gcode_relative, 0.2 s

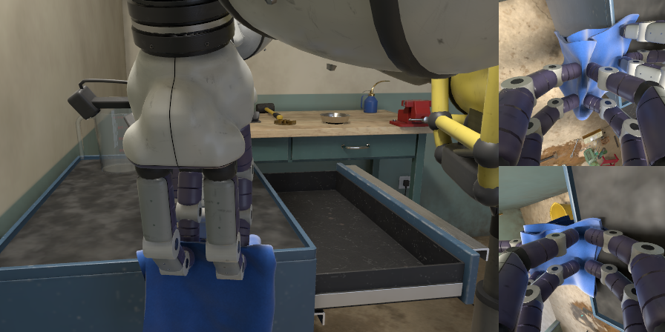R 587 367 996, -8 61 -79, 8 -78 -62, 7, tips 29 -16 234, 29 17 235, -29 17 234, -29 -17 234. L 524 483 1029, 1 -34 -94, 5 -94 34, 3, tips 30 17 234, 29 -12 232, -29 -14 233, -29 15 233. Camera 404 945 1242, 16 -96 -24, -99 -16 0

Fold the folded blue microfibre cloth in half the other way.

T1 G91 G1 X0.2 Y-2.1 Z0.3 A0.5 B-0.4 C3.0 S13.9
T2 G91 G1 X0.4 Y-4.2 Z0.6 A0.0 B-0.5 C2.0 S0.0
